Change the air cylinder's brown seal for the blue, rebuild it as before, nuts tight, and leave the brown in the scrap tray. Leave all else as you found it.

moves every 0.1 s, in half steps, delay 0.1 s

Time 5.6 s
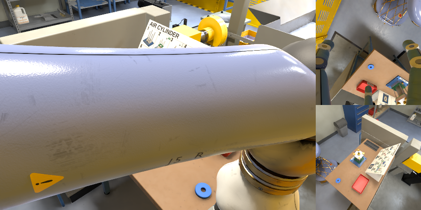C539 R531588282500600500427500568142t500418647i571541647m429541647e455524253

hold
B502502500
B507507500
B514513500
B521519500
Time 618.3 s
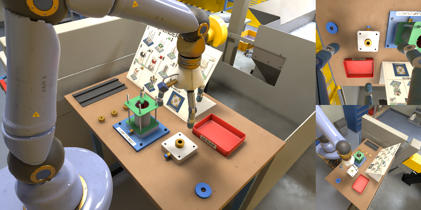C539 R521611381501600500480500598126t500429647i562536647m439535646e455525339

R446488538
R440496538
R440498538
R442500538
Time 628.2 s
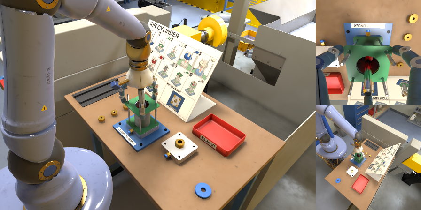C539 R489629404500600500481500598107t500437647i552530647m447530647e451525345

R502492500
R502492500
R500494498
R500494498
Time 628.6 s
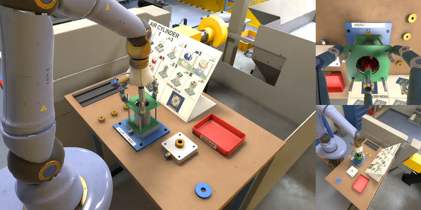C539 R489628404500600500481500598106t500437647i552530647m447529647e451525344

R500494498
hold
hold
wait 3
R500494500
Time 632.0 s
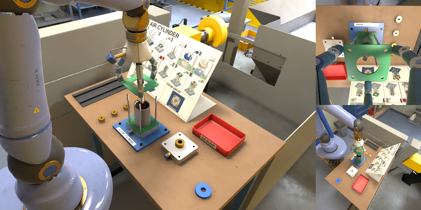C539 R485608407500600500481500598106t500437647i552530648m448529647e446523340

R460506534
R458504534
R456502534
R456498536
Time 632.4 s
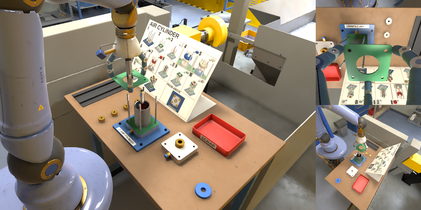C539 R476609414500600500481500598106t500437647i552530648m448529647e446524343

R456496539
R453500541
R453506541
R453510541
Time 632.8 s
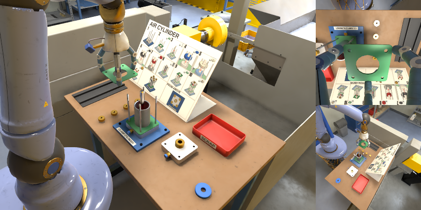C539 R466609423500600500481501598106t500437647i552530648m448529647e447525348

R453512543
R449514543
R449514543
R451518541
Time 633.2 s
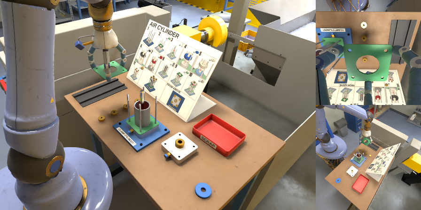C539 R456612433500600499481501598106t500437647i552530648m448529647e448528356

R454524539
R458528538
R460532536
R460532536
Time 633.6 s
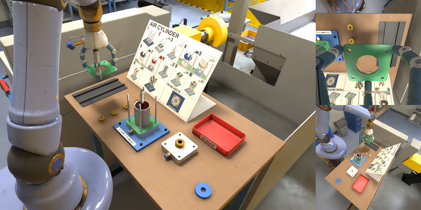C539 R446617442500600499481501598106t500437647i552530648m449529647e447532365

R462528536
R462528534
R462528532
R465530530
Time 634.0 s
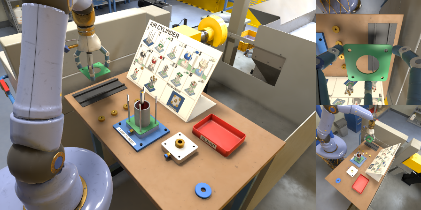C539 R437624450500600499481501598105t500437647i552530648m449529647e446537374

R467532527
R472538521
R476542518
R483546512
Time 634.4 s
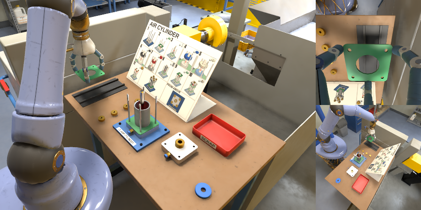C539 R430632455500600499481501598105t500437647i552530648m449529647e444542381

R489546507
R496544504
R500542502
R500540500
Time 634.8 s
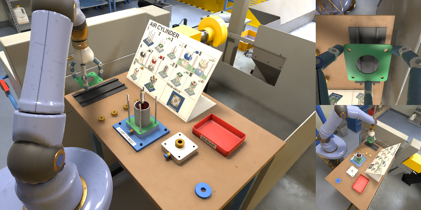C539 R428642457500600500481500598105t500437647i552530648m449529647e443546385

R500534498
R500530496
R500528498
R500524500
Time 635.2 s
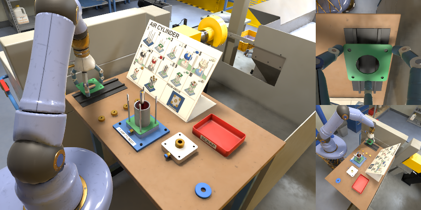C539 R428650456500600500481500598105t500437647i552530648m449529647e443548387

R500520500
R500512498
hold
hold
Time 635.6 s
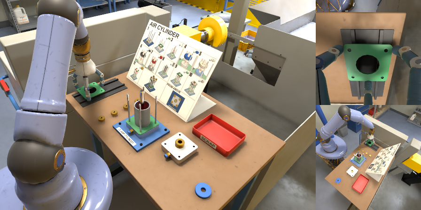C539 R428654456500600500481500598105t500437647i552530648m449529647e443549389

hold
R500500500
R500502500
R500506500
R500508500
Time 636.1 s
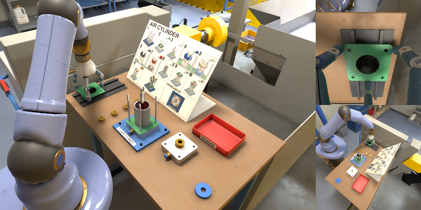C539 R428654456500600500481500598105t500437647i552530648m449529647e443549389

R500508500
R500506500
R500506500
R500508500
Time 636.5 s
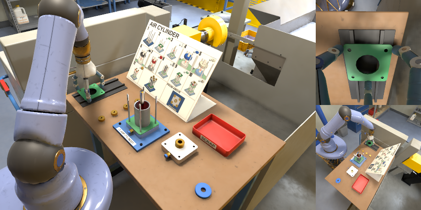C539 R428656457500600500481500598105t500437647i552530648m449529647e443550389

R500508498
R500508498
R500498500
hold
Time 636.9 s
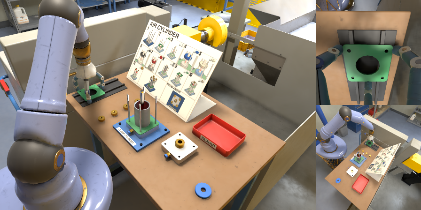C539 R428657456500600500481500598105t500437647i552530648m449529647e443550390

hold
R500500500
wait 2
Rt500503500i499499499m501500500
Rt500501500i500499500
Rt500499500i500500501m499500500
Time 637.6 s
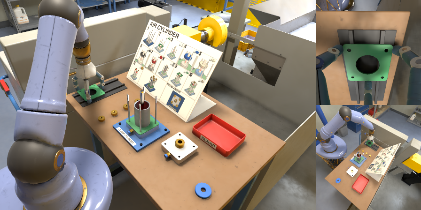C539 R428657457500600500481500598106t500437647i553531647m449529647e443550390

Ri500500501m499500500
Rt500498500i501501500m498501500
Rt500497500i502501500m498501500
Rt500496500i503502500m496502500
Ri504502500m494504500
Ri503502499
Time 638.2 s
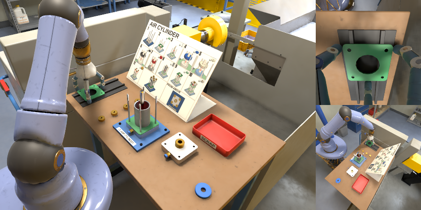C539 R428657457500600500481500598113t500433647i555532648m445531647e443550390

Ri503501499
hold
hold
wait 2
R500484500
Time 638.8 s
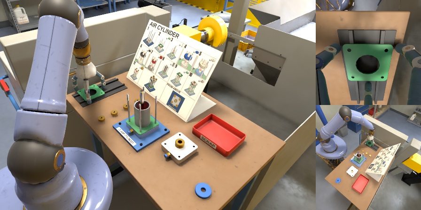C539 R428657457500600500481500598119t500432647i559534647m442533647e443550390

R500466498
R500454496
R500448498
R502452500
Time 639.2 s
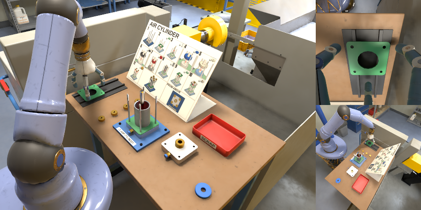C539 R428649456500600500481500598119t500432647i559534647m442533647e443546386

R502462500
R500478500
hold
hold
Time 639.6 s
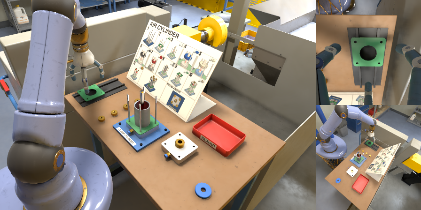C539 R428642456500600500481500598119t500432647i559534647m442533647e443545384

hold
R506490497t500506500i496498500m504498500
R513480493t500512500i491495500m509495500
R517472490t500512500i490495500m510495500
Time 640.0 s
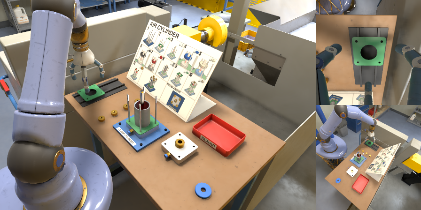C539 R430640456500600500481500598110t500438647i555532647m445531647e444544383

R517466488i490495500m510495500
R517458488t500504500i490494500m510494500
R521454490t500503500i490494500m510494500
R525454489t500505500i491495500m504497500
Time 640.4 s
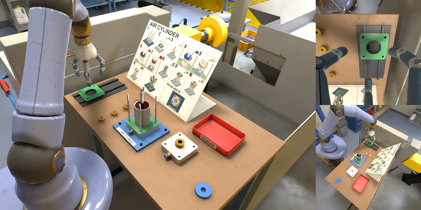C539 R434632453500600500481500598086t500446647i543525647m458524647e445539378

R528454487t500507500i496497500m504498500
R528450485t500508500i497498500m503498500
R528448481t500500499i497498499
R535450478t500504499i492495499m509495499
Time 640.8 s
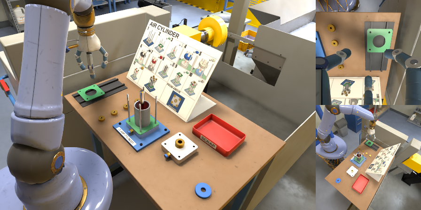C539 R440621449500600500481500598074t500453647i537521647m461522647e447535372

R541454472t500501500i499500500m501500500
R548460465t500505500i497498500m504498499
R553464459i504502500m497502500
R555474454t500502500
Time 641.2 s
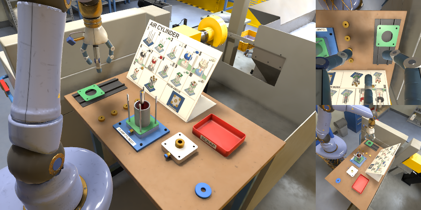C539 R450612442500600501481499598066t500457646i534520646m465520646e448531363

R556484450i503502500
R556490450
R557496452
R555498454
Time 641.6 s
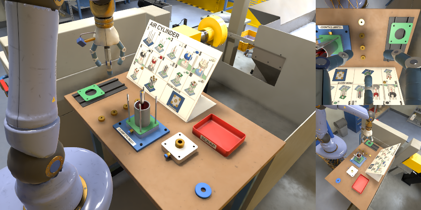C539 R462609431500600501481499598070t500457647i537521646m463522646e449527353

R553498451
R553496451
R553494453
R553494455
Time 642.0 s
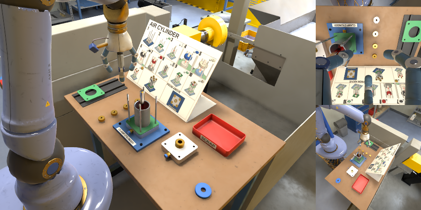C539 R474609420500600501481499598070t500457647i537521646m463522646e448525346

R551498457
R548500461
R544498462
R540498464
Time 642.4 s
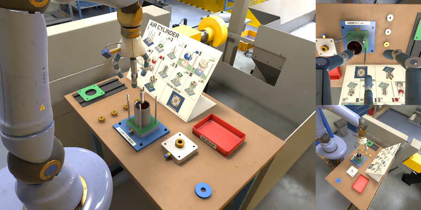C539 R485608411500600500481500598070t500457647i537521646m463522646e448524342

R536500468
R526512479
R517524488
R509528495
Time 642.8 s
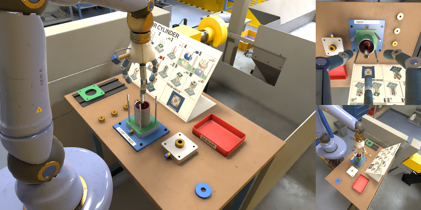C539 R491611406500600500481500598070t500457647i537521646m463522646e449524341

R500526498
R498516500
hold
hold
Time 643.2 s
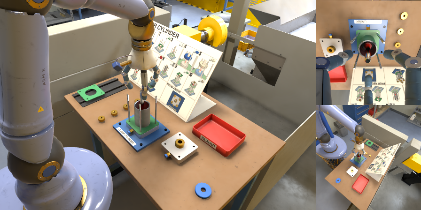C539 R491614406500600500481500598070t500457647i537521646m463522646e449524342

hold
R500502500
R502506498
R500510498
R498510498
R498510498
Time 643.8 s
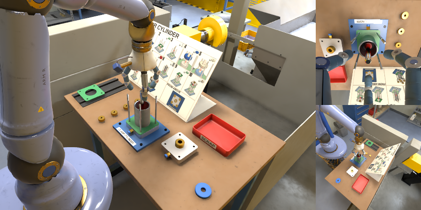C539 R491616406500600500481500598070t500457647i537521646m463522646e450524342

R500512498
R502512500
R502510500
R500510498
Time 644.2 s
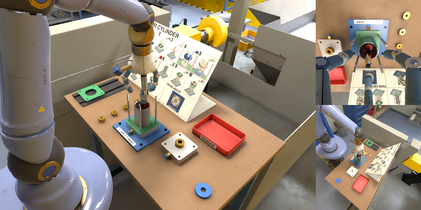C539 R491619406500600500481500598070t500457647i537521646m463522646e450524343

R498512498
R500512500
R500512500
R500512500
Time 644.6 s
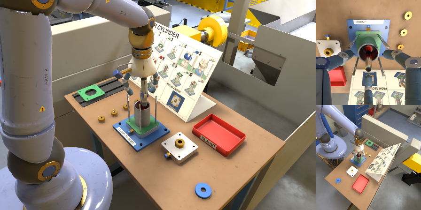C539 R491621405500600500481500598070t500457647i537521646m463522646e451525344

R500510500
R500510500
R502510500
R502510500
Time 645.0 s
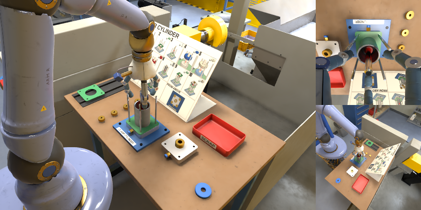C539 R491624405500600500481500598070t500457647i537521646m463522646e452525344

R500510500
R500510500
R500510500
R500512500
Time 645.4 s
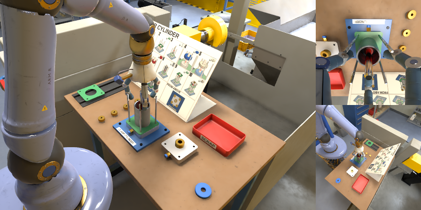C539 R491626406500600500481500598070t500457647i537521646m463522646e452525345

R500512500
R500510500
R500510500
R500510500
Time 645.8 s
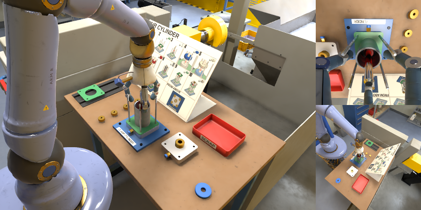C539 R491629406500600500481500598070t500457647i537521646m463522646e453526346

R500510500
R500512500
R500512500
R500512500
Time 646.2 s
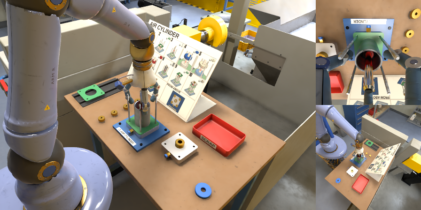C539 R491631406500600500481500598070t500457647i537521646m463522646e454526347

R500510498
R500506498
R500504500
hold
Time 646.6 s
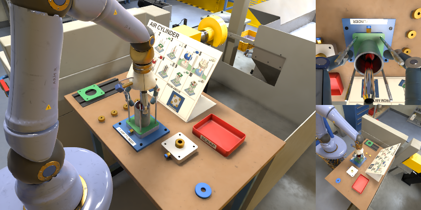C539 R491633405500600500481500598070t500457647i537521646m463522646e455526348

hold
hold
Rt500509500i492496500m508495500
hold
Rm508495500
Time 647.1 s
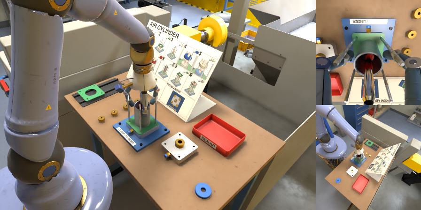C539 R491633405500600500481500598058t500463647i532519647m468518646e455526348

Rt500504500i496497500m506497500
Rt500506500i494495500
Rt500508499i492493499m504498500
Rt500509498i491492499m506497500
Rt500510497i490491497m508495499
Rt500511496i489490496m510494498
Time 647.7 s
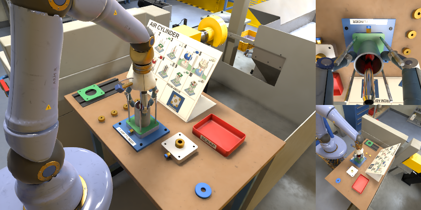C539 R491633405500600500481500598053t500465647i531518648m472516648e455526348

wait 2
Rt500502500i497499499m502499499
Ri496498498m503498498
R500496500t500504499i495498497
R500494500t500507498i493497497m504498497
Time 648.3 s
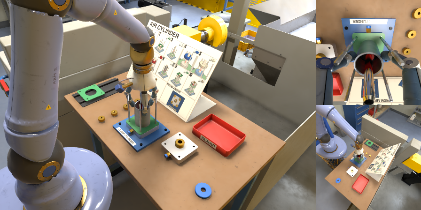C539 R491633405500600500481500598054t500464647i532518647m472516647e455526348

R500492500t500508498i491495497m506497497
R502492500t500509497i490493497m508496497
R502492500
R502492498
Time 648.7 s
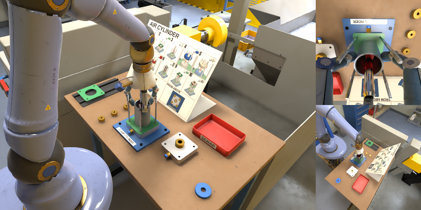C539 R491632405500600500481500598053t500465647i531519646m472517646e454526347

R500492500
R500494500
R500496500t500501501i497497501m504497501
Ri496495501m505496501
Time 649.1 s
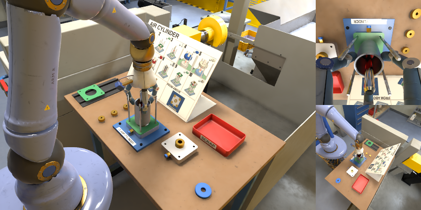C539 R491631405500600500481500598053t500465646i531519646m472517646e454526347

Rt500503501i494494501m506495501
Rt500505499i492493499m508494499
Rt500508498i490493498m510494497
Rt500510496i490494497m508496497
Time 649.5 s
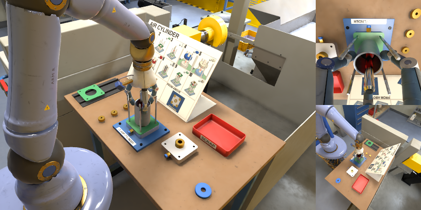C539 R491631405500600500481500598053t500464648i532517648m472515649e454526347

hold
hold
R500496500
R500492498
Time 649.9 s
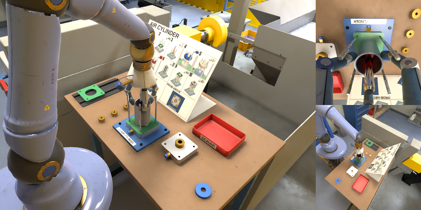C539 R491631405500600500481500598053t500465647i532518648m472516648e454526347

R500490498
R500490498
R500490498
R500490498
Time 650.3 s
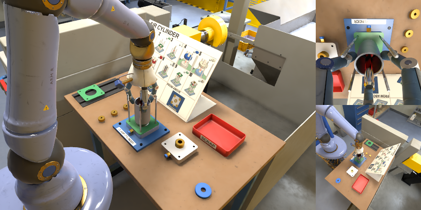C539 R491629405500600500481500598053t500465647i532518648m472516648e453526346

R500490500
R500492500
R502492498
R502490498
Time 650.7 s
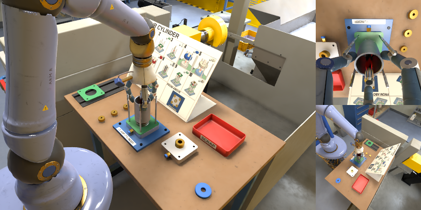C539 R491627405500600500481500598053t500465647i532518648m472516648e453525345

R500490498
R500492500
R500492500
R500492500
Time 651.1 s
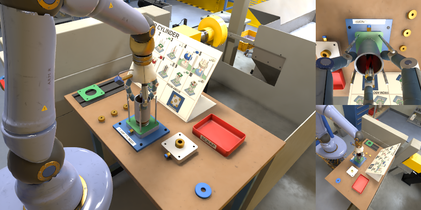C539 R491625405500600500481500598053t500465647i532518648m472516648e452525345

R500492500
R500492500
hold
hold
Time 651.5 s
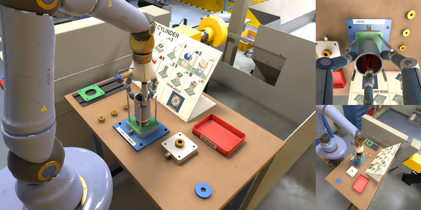C539 R491624405500600500481500598053t500465647i532518648m472516648e452525344

hold
R500498498t500501500i497499498m502498498
Rm501498498
Rt500503501
Rt500505500i496498498m503497498
Rt500507499i494496497m506497497
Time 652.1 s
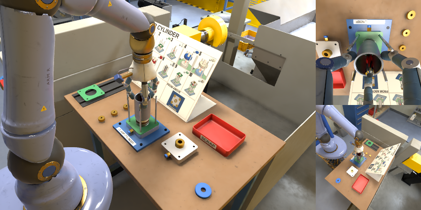C539 R491624405500600500481500598055t500464648i532519647m471516647e452525344

Rt500508497i492495497m508496497
R500494502
R500490502
R500490500t500500499i496497500m504498500
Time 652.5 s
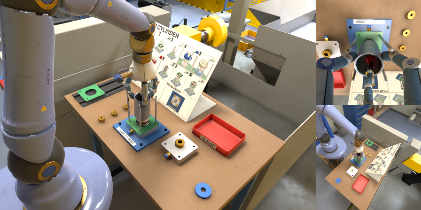C539 R491623405500600500481500598053t500466647i531519646m472516646e451525344

R500492500i494495501m506497501
R500492500t500501500i494494501m507496501
R500492500t500504499i492493499m509495499
R502490500t500507499i489494497m511495497
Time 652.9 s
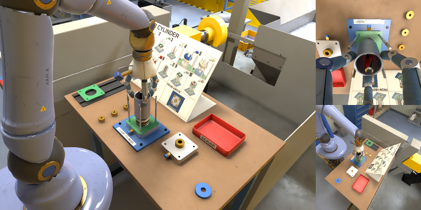C539 R491622405500600500481500598054t500463647i532517648m472515649e451525344

R500490500t500509499i489496497m509497497
R500492500
R498492500
R498492500
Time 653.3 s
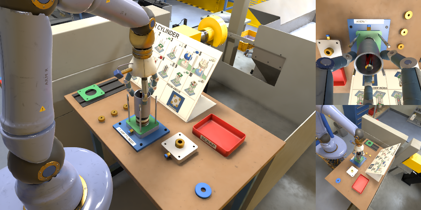C539 R491620405500600500481500598053t500465647i532518648m472516648e451524343

R498492500
R500492500
R500492498
R500492498
